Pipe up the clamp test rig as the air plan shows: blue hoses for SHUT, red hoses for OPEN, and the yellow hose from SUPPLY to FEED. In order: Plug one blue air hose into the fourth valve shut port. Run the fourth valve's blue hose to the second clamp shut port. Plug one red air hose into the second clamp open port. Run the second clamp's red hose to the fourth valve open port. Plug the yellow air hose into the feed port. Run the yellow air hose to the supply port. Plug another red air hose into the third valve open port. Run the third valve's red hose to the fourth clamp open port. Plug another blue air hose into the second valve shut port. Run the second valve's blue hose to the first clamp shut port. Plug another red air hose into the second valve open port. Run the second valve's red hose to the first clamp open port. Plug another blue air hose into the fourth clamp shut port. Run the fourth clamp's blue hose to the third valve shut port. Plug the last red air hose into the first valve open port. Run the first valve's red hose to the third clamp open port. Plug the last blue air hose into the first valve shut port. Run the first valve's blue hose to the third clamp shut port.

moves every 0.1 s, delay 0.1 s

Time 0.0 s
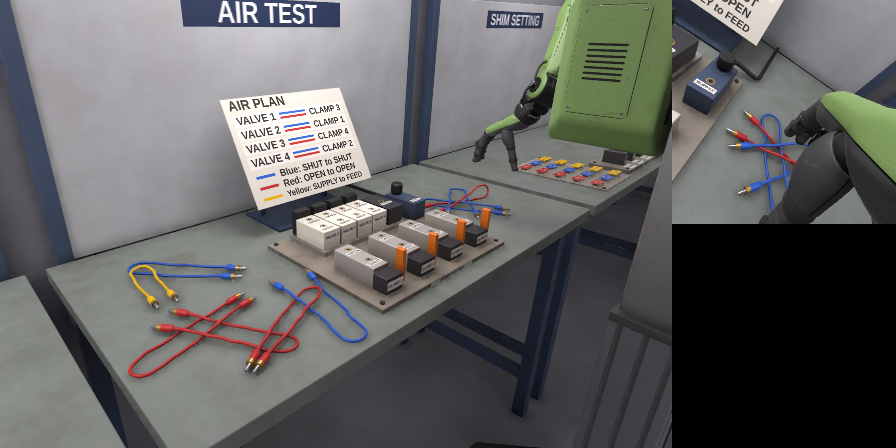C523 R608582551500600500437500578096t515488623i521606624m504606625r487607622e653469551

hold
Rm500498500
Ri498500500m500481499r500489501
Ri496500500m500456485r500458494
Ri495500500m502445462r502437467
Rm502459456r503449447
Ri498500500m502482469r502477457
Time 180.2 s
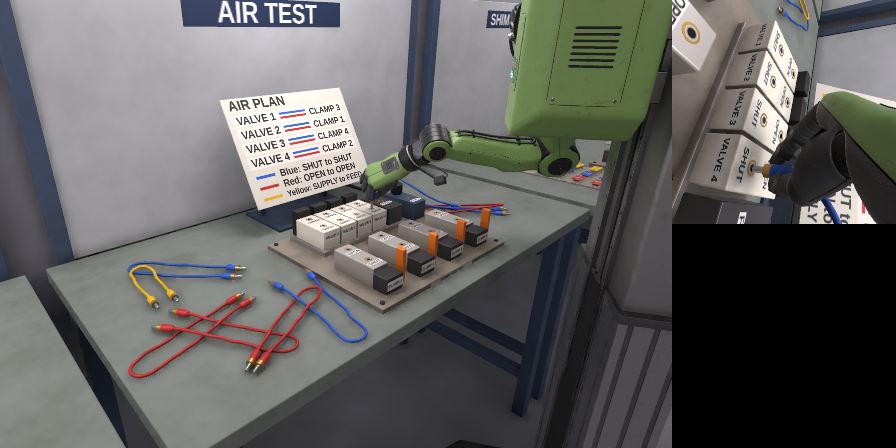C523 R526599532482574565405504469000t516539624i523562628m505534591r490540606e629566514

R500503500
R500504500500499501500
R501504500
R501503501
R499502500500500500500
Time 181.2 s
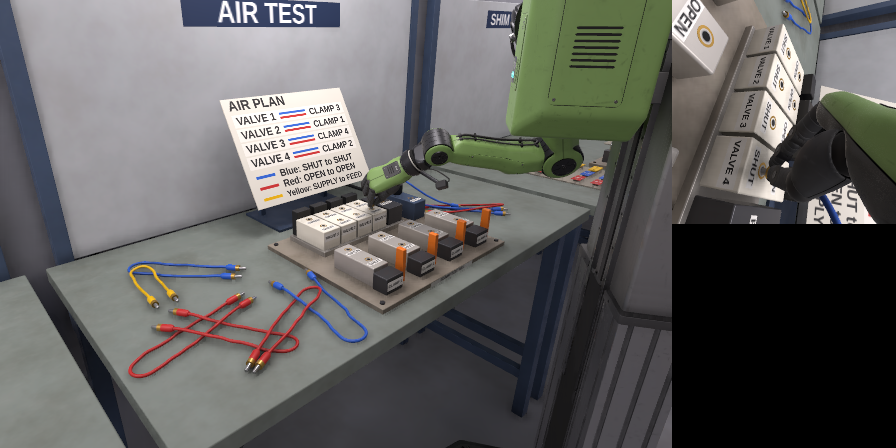C523 R527602531481574564406504467000t520544623i523559628m506533591r490539605e630566513

Rt483482503
Rt486489500
Rt494503499r500497497
Rt498510497
Rt500511497
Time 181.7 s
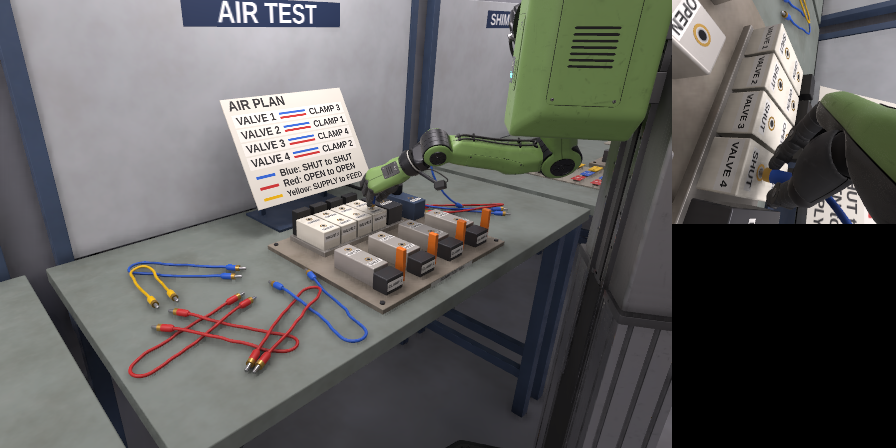C523 R526602531480574564406503467000t513530627i523558627m505532590r490538605e630567513

Rt499508498
Rt498511497
Rt499515495
Rt499519493
Rt499521492
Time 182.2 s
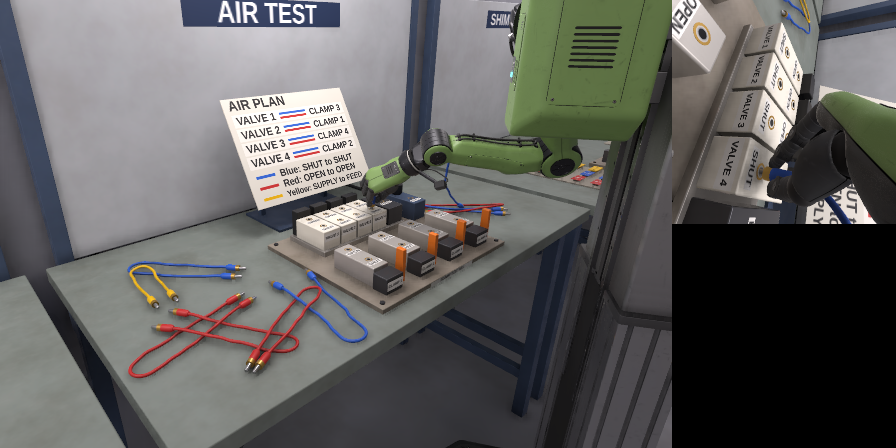C523 R526602531480574564406503467000t515536625i523559628m505533590r490539605e630566513

Rt499523491
Rt499524490
hold
hold
hold
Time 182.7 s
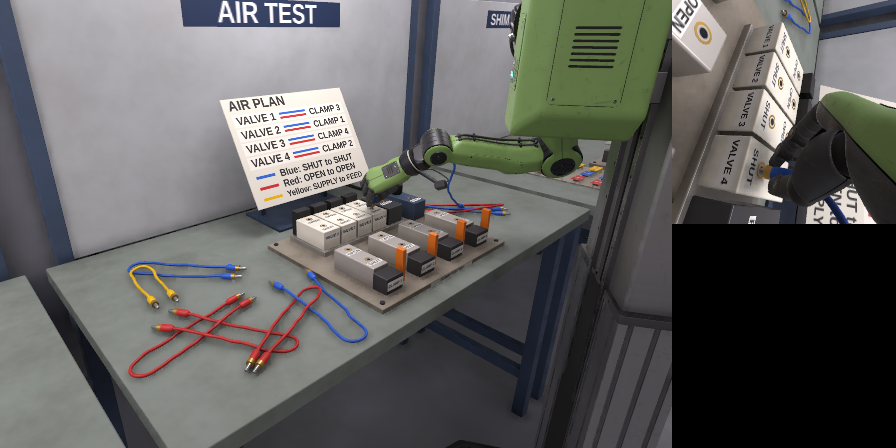C523 R526602531481574564406503467000t516537625i523561628m505533590r490539605e630566513

hold
hold
hold
hold
hold
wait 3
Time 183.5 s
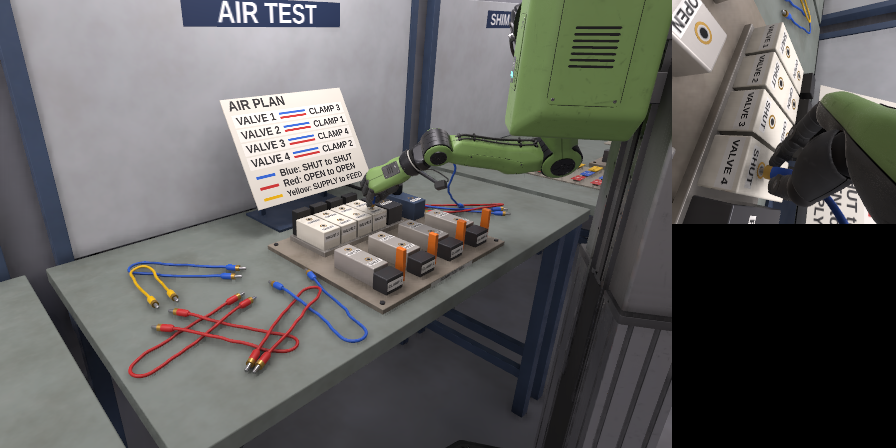C523 R526602531481574564406503467000t516538625i523561628m505533590r490539605e630566513

hold
Rt499490500i496507500
Rt499485498i496508500
Rt499486498i496508500
Rt499488499i498508500
Rt500500501i501506499
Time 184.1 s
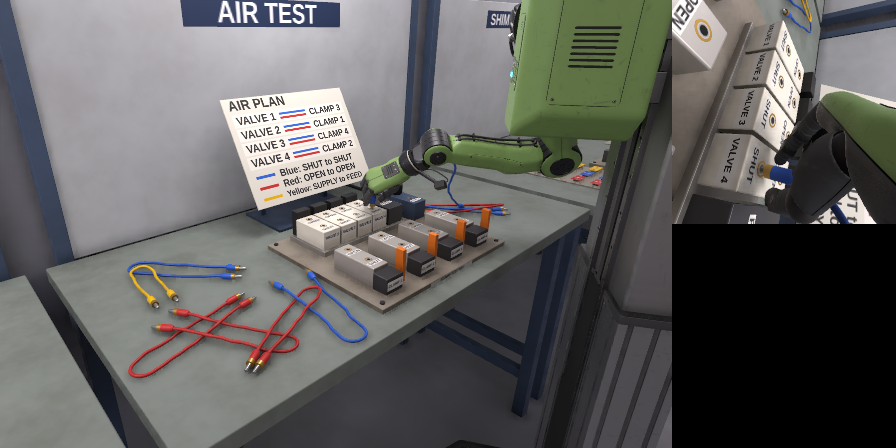C523 R526602532481574564406504467011t515524623i519569628m506532589r490538605e630566513

Rt500505501i502502499
Ri502497499
Ri501493498
Rt500502500
hold
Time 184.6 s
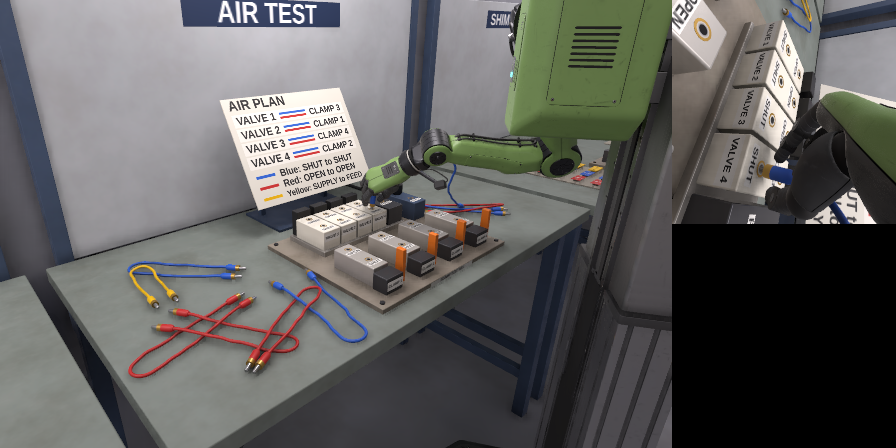C523 R526602532481574564406504467007t515528624i521567626m506532589r490538605e630566513

hold
hold
hold
Rt500505500i500492500
Rt500509500
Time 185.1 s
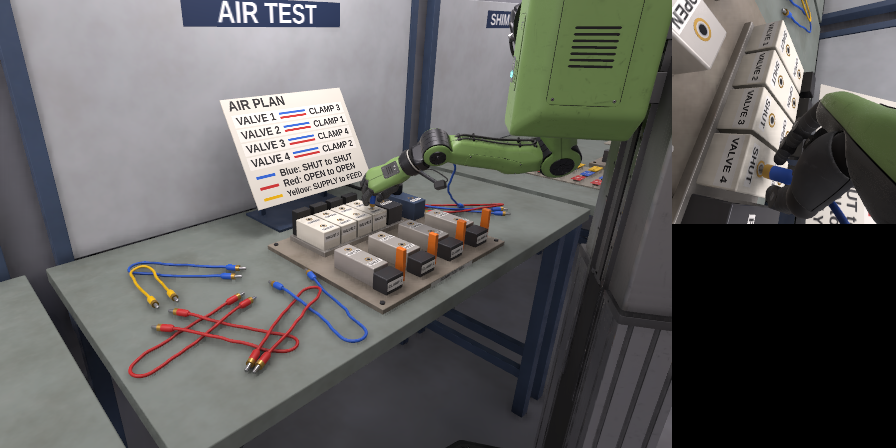C523 R526602532481574564406504467005t515529624i521566625m506532589r490538605e630566513

Ri500492500
Rt500506500i500492499
Ri501492499
Rt500508499i501492499
Rt500512498
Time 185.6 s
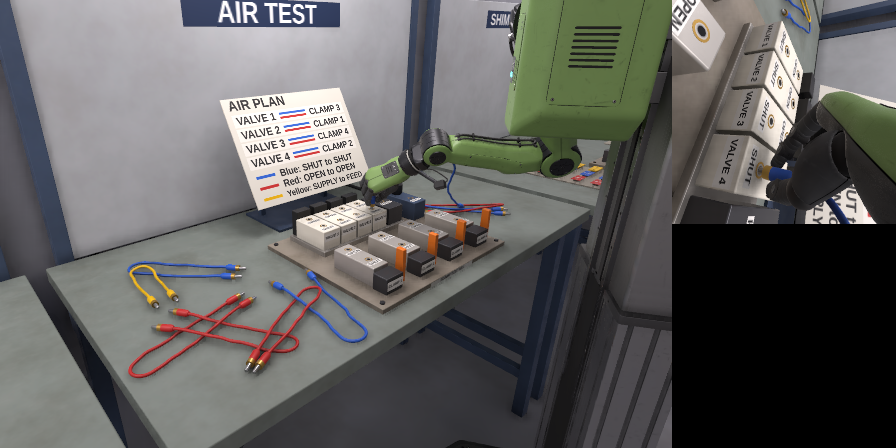C523 R526602532480574564406503467000t516533625i522560627m506533590r490539605e630566513

Rt500515497i499491498
Rt500518496
Rt500520494
Rt499520492
Rt498516494
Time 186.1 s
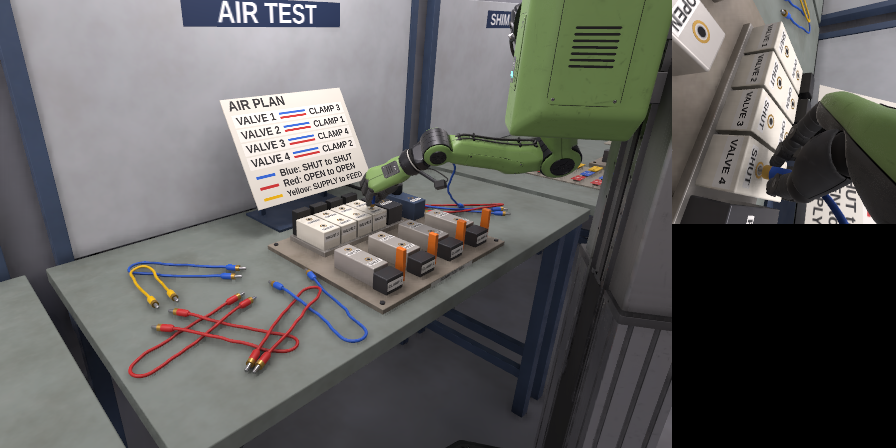C523 R526602531480574564406503467000t516537626i523561628m506534590r490540606e630566513

hold
hold
hold
hold
R500501501501500499500
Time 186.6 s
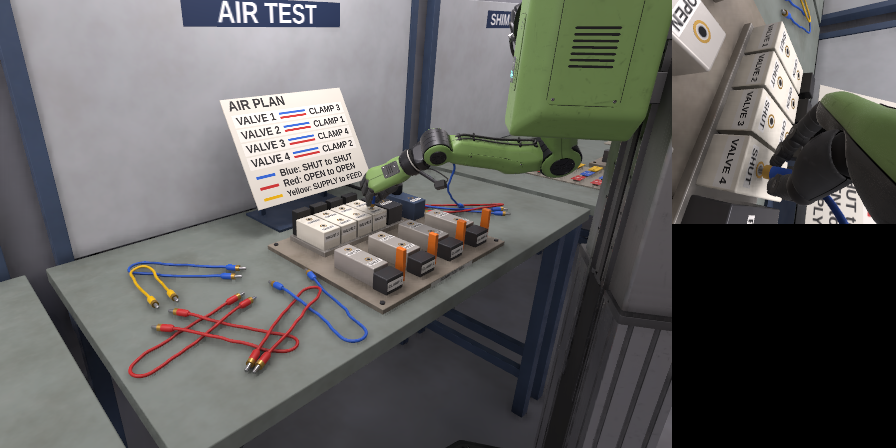C523 R526602531481574564406503467000t516537625i523561628m506534590r490540606e630566513

hold
R500501502501500498500
hold
R500501502501499499500
R501501502501499499500
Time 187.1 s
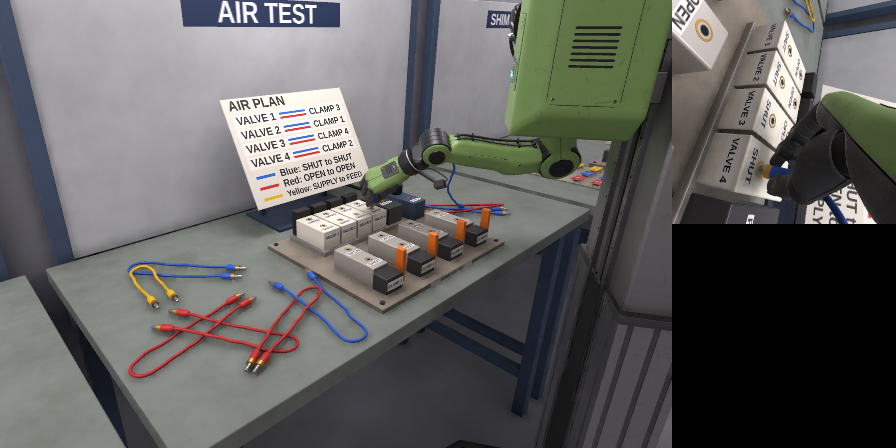C523 R526602531482574565406506467000t516537625i523561628m506534590r490540606e629567513

R501501502501500498500
R500501502501500498500
R500501502502499498500
hold
hold
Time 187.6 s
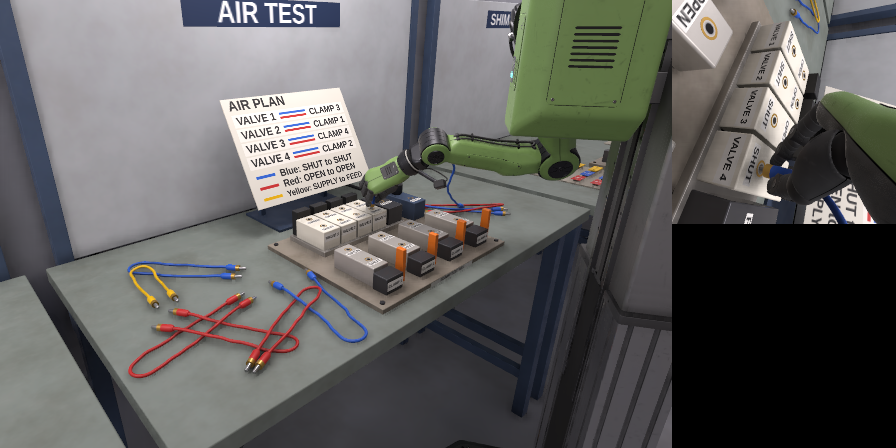C523 R526602531482573567406508466000t516537625i523562628m506534590r490540606e629568512

R500501502501500499500
R500501502501499498500
hold
R500501502501499499500
R500501502501499499500
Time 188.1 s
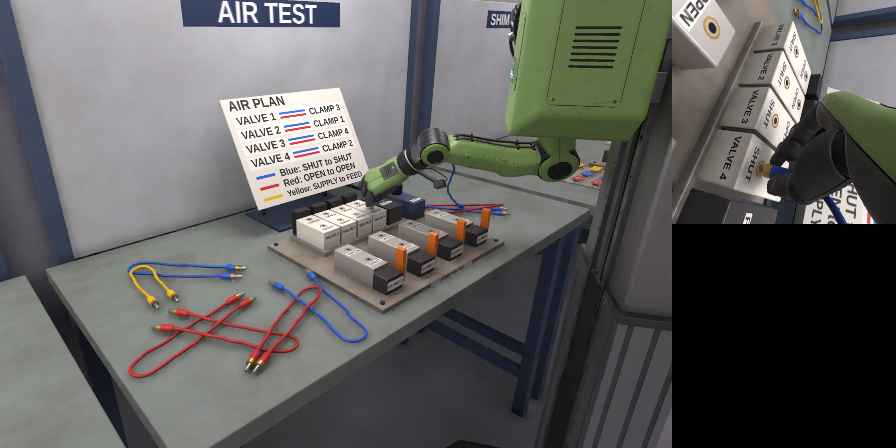C523 R526602531483572567407510465000t516537625i523562628m506534590r490540606e628568511

R500501502501499498500
hold
R500500502501499499500
R499500502501499499500
R499500502501499499500
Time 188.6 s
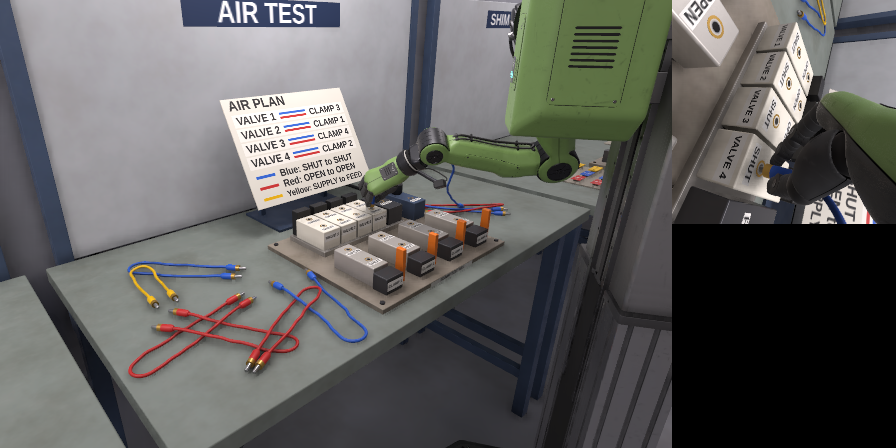C523 R526602531483571568407512464000t516537625i523562628m506534590r490540606e628569511

R499500501501499499500
R499501500501499499500
hold
R500503501
R499504501500499500500
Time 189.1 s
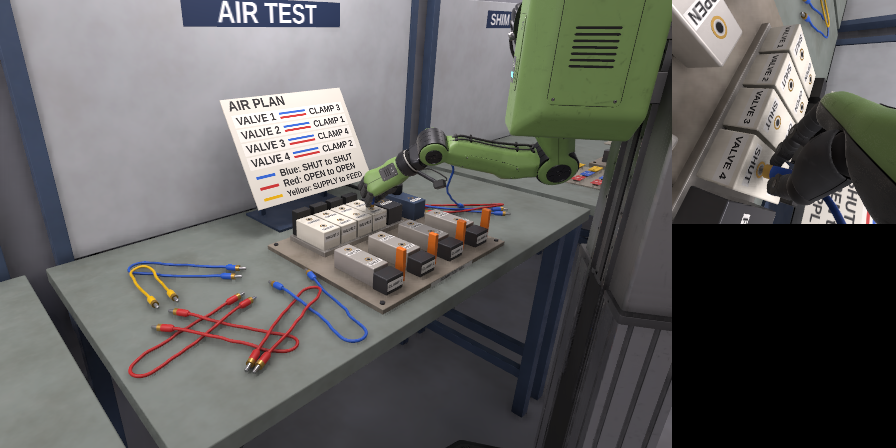C523 R525602531483570569408513463000t516537625i523561628m506534590r490540606e627570509

R500505501
R500506502
R500506502
R500506502500500499500
hold
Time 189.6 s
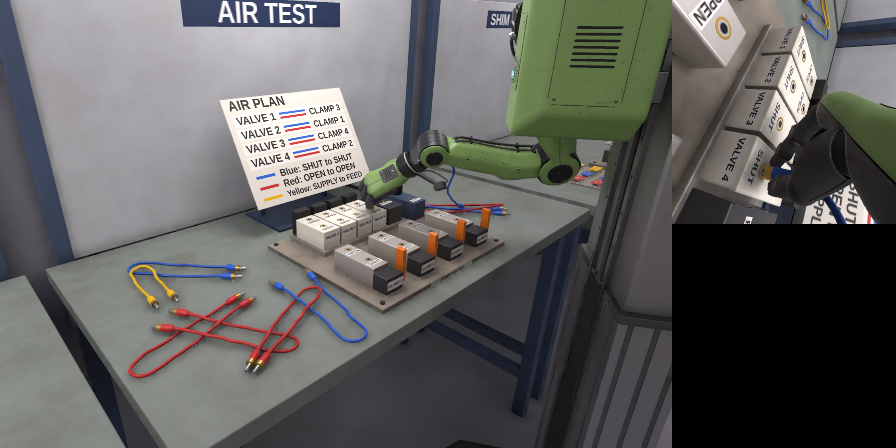C523 R525603531482570569408513462000t515536625i522561628m505533590r490539605e627570509

hold
hold
hold
hold
hold
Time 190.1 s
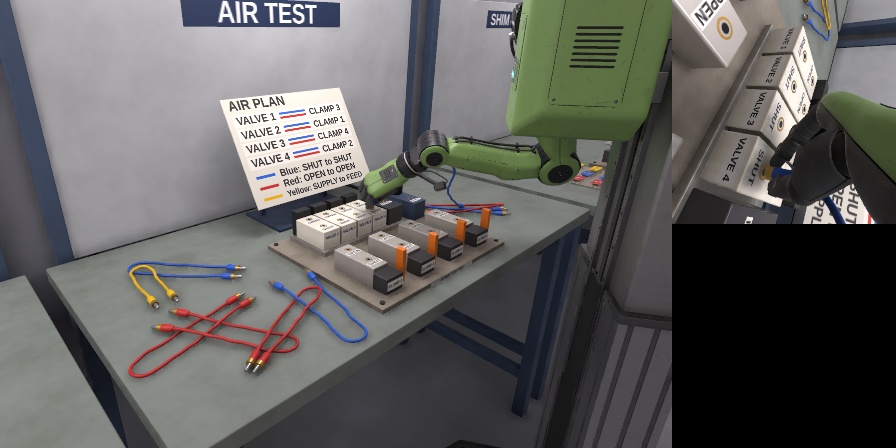C523 R525603531482570569408513462000t515536625i522560628m505533590r490539605e627570509

R500503503
R500502503
R500501502
R500500502
R500500502
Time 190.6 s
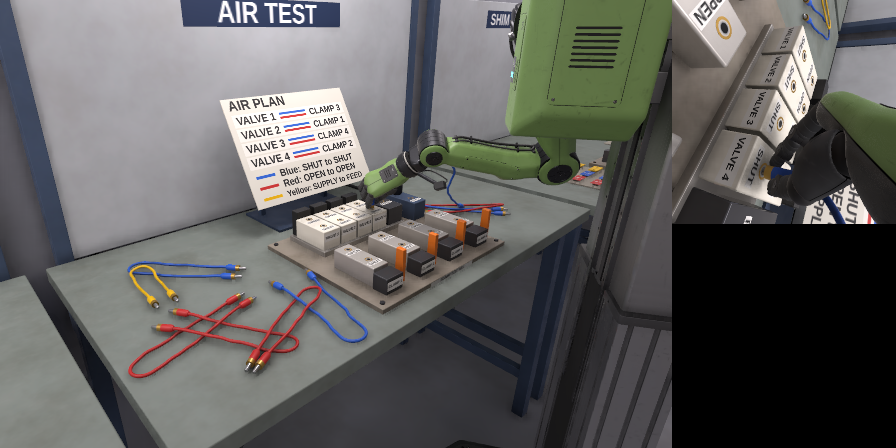C523 R525603531482570569408514462000t516536625i523561628m505533590r490539605e627570509

R500499502
hold
R499499501500500500500
hold
hold
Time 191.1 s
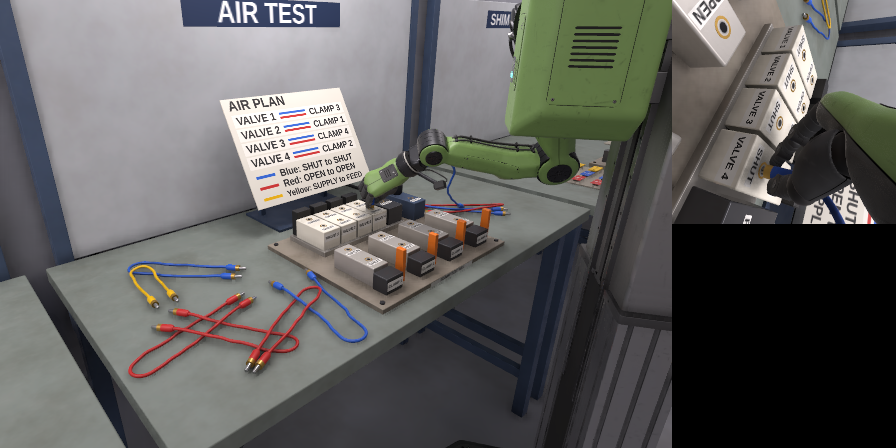C523 R525602531482570569408514463000t516537625i523561628m505533590r490539605e627569509

hold
R500498501
R500497501
R499496501500501500500
hold
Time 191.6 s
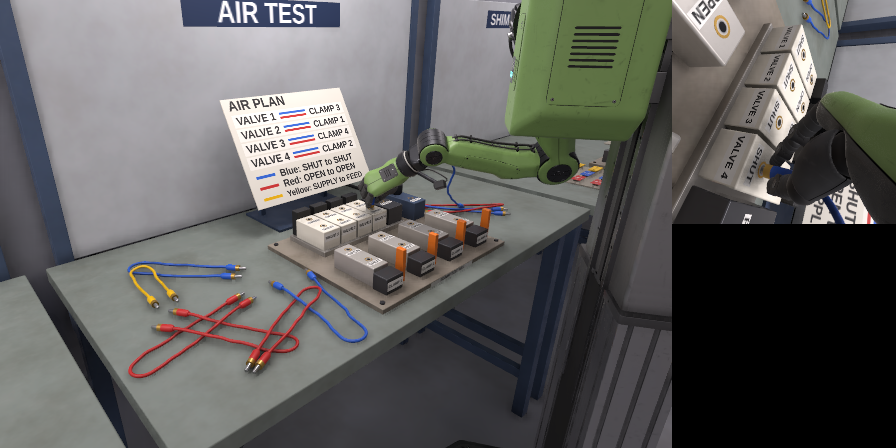C523 R526602531483570569408514463000t516537625i523562628m506533590r490539605e628569509

hold
hold
hold
hold
R500500501
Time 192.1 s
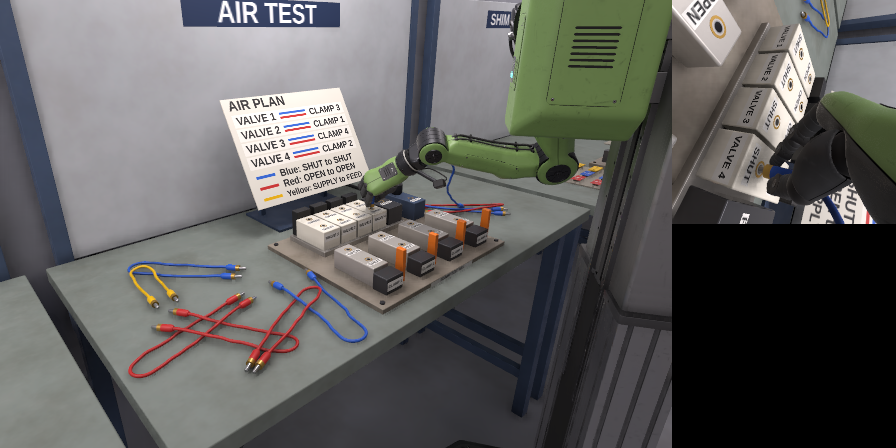C523 R525602531483570569408514463000t516537625i523562628m506533590r490539605e627570510

R500501501
hold
R500502501500499500500
hold
hold
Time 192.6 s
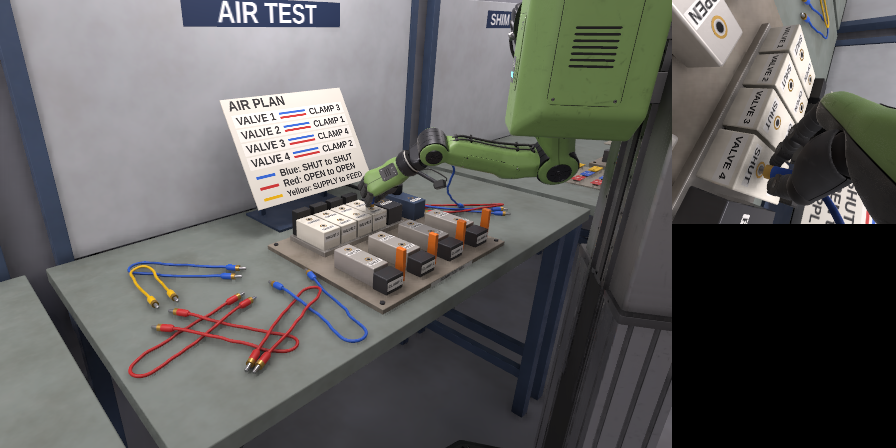C523 R525602531482570569408513463000t516537625i523561628m506533590r490539605e627569509

Rt504490500i498506500r500503505
Rt508484499i496508500
Rt512485498i496508500r500503505
Rt504488499i498508500r499504505
Rt496499500i501504499
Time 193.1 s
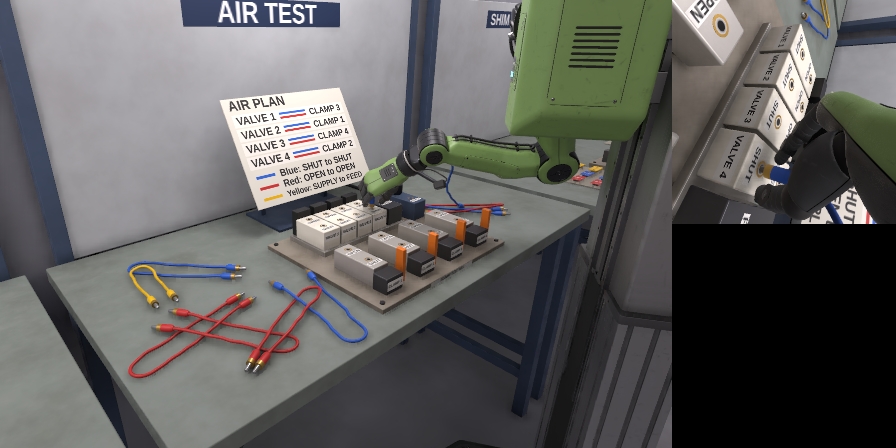C523 R525602531482570569408513463013t526523624i519569628m506533591r490541610e627569510

Rt493504501i502500499
Rt495506501i502496499
Ri501495498
hold
Ri500498499
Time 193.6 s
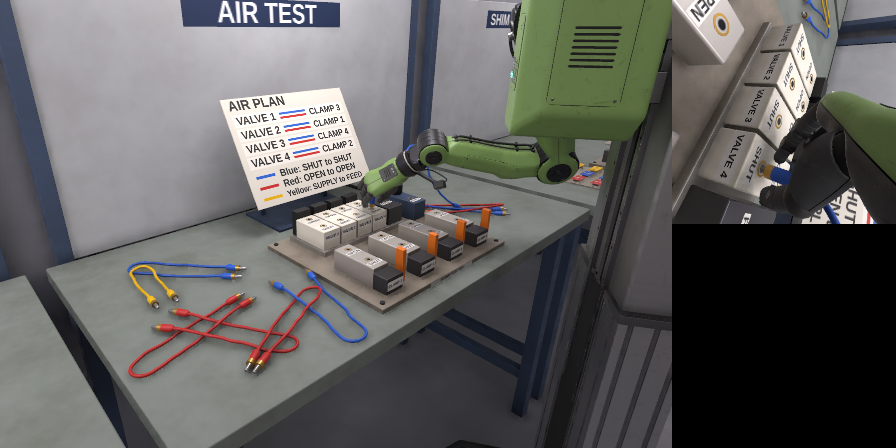C523 R525602531482570569408513463009t519526625i521567626m506533591r489544613e627569510

Rt500501500
hold
hold
hold
hold
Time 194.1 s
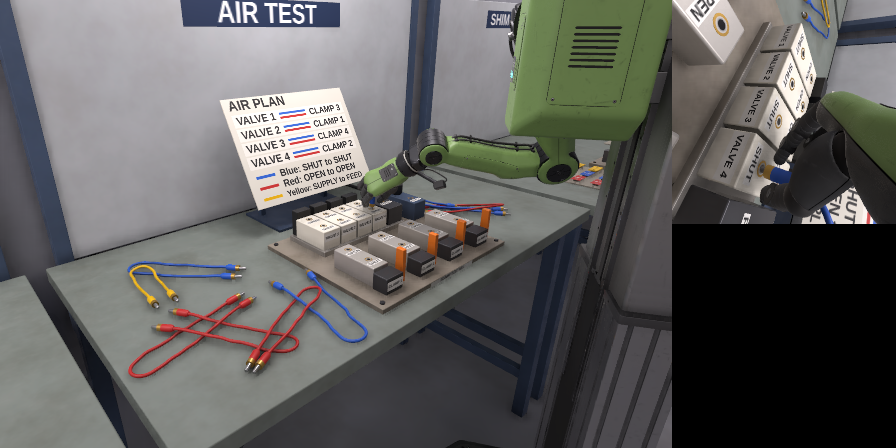C523 R525602531482570569408513463008t519527625i521566625m506533591r489544613e627569510

hold
hold
hold
hold
R500500500499500501500
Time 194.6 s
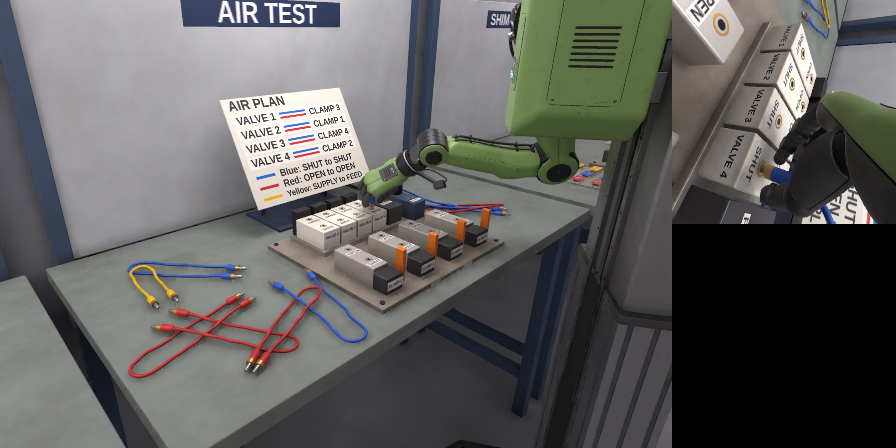C523 R525602531482570569408513463008t519527625i521566625m506533591r489544613e627569510

R500499500499500502500
R500499500499500502500
R499498500499500503500
R499498500499500503500
R500498500499500503500
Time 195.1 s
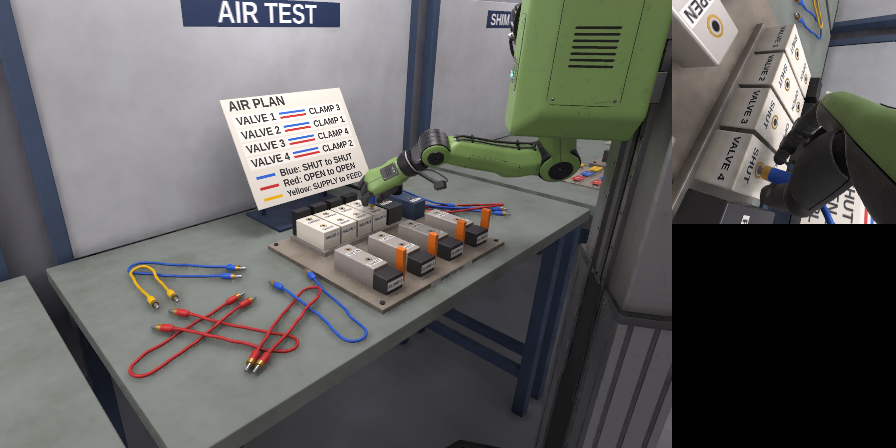C523 R525602531479571568408509463008t519527625i521566625m506533591r489544613e629568511

R500498500499500502500
R500498500499500502500
R500498500498500503500
hold
R500498501499500502500
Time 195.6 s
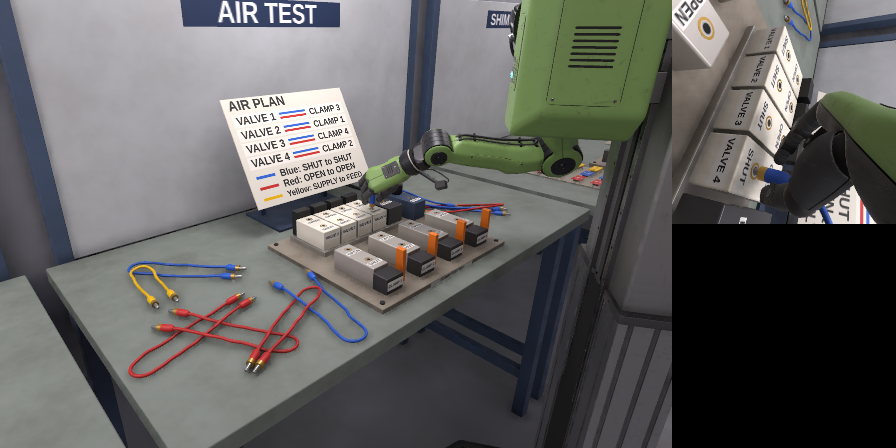C523 R525601531476571566407504463008t519527625i521566625m506533591r489544613e630566513

R500497501498501502500
R500497501
R499495501499500501500
R499494501
R500493501500501501500
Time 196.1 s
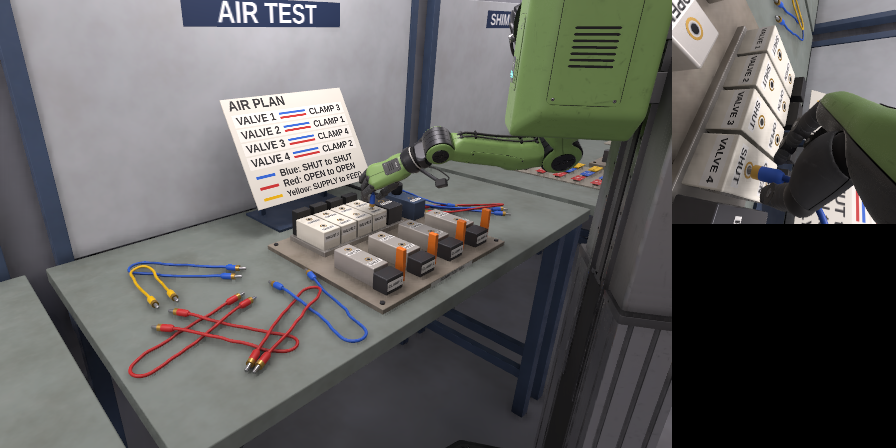C523 R525599532475572565407500463008t519527625i521566625m506533591r489544613e631564516

R500493501500501500500
R500494500
R499495499
R500496499500501500500
hold
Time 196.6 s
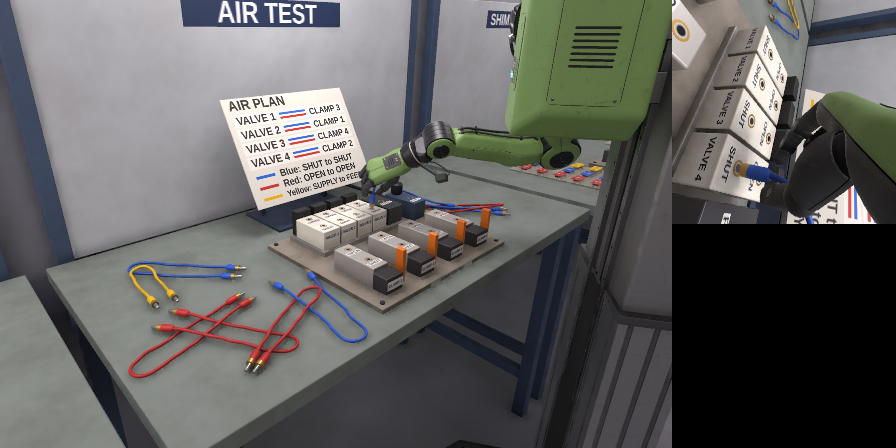C523 R525596532475572565407500464008t519527625i521566625m506533591r489544613e631563518

R500499500
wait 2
Rt502509500i500493500
Rt502512500
Ri500492500
Ri500492500
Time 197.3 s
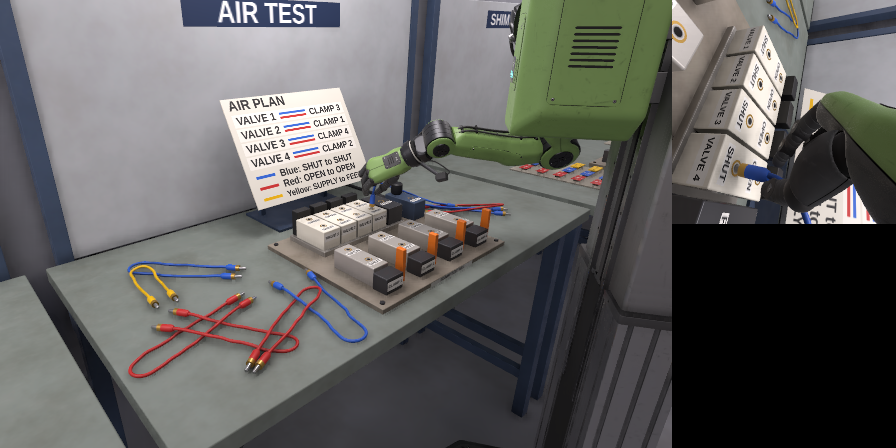C523 R525595532476572565406500465000t521533625i521561626m506533591r489544613e631563519

Ri500495500
hold
hold
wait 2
R499501500
R499503500
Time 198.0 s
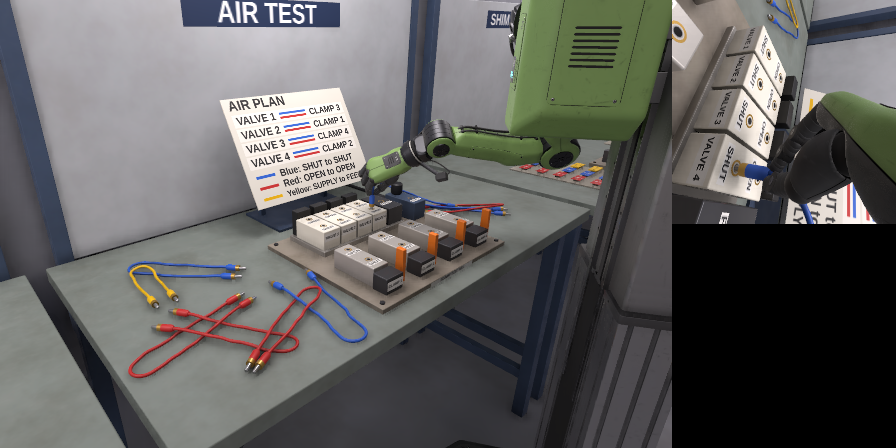C523 R525595532476572565406500465000t521536626i521556626m506533591r489544613e631563519

R500504500
R500505500
R500506500t502504498i500497499
R499505500500500500500t504506497i500496498
R500504501t505508497i500495498
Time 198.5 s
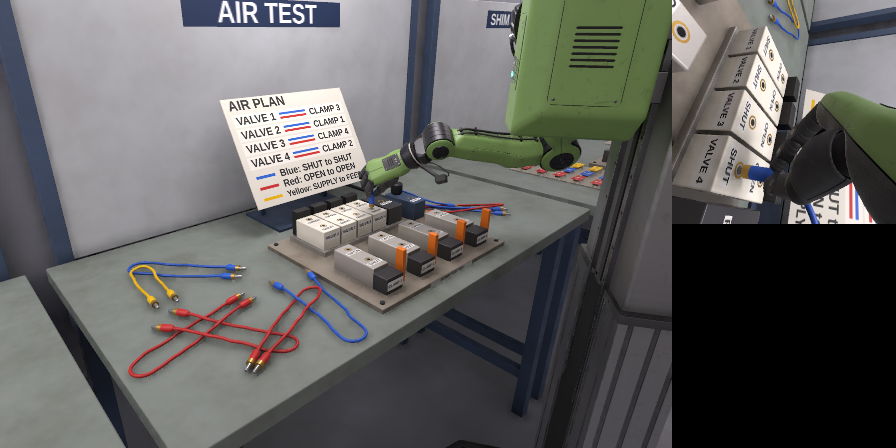C523 R525597532475572565407500464000t520536625i521555626m506533591r489544613e631564517

Rt506511496i500494498
R501503501500500499500t507512496
Rt505514496i499492498
R500503501
hold
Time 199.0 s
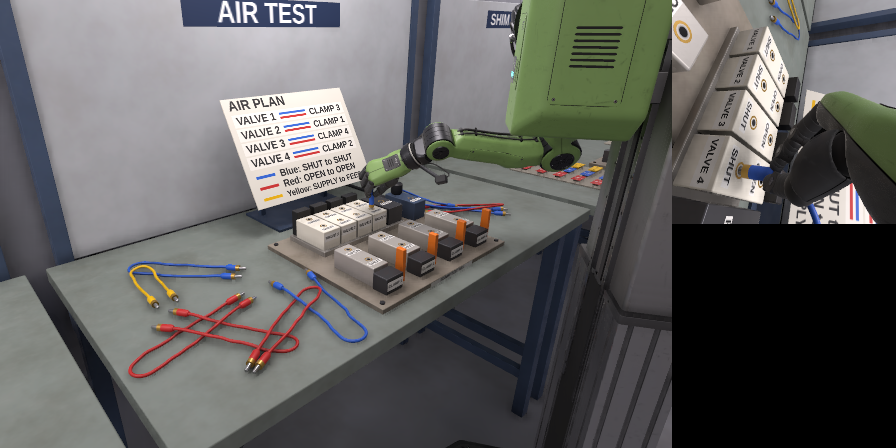C523 R525597532475572565407500464000t521537625i521556626m506533591r489544613e631564517

hold
hold
R500504502
R500506502
R500507502
R500508502
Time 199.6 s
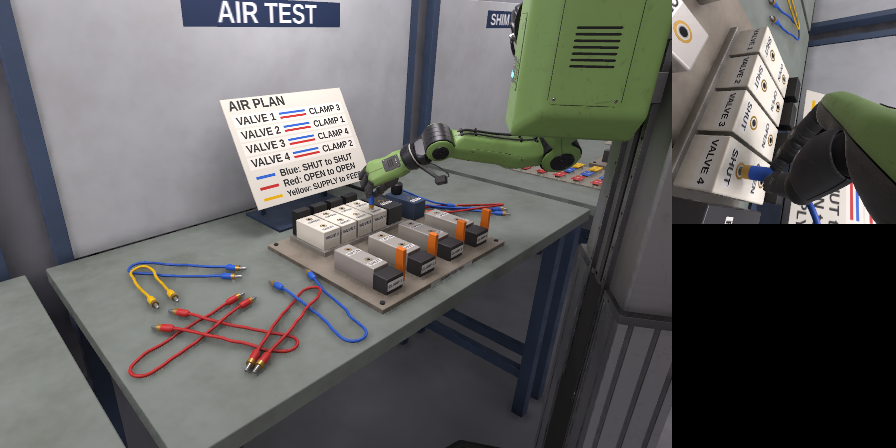C523 R525597532475572565407500464000t521537625i521556626m506533591r489544613e631564517

R500508503t501502500i500498499
R500508504500500499500t502503499
R500508504t503504499i501498498
Rt505507498i501495498
Rt506510497i501493497
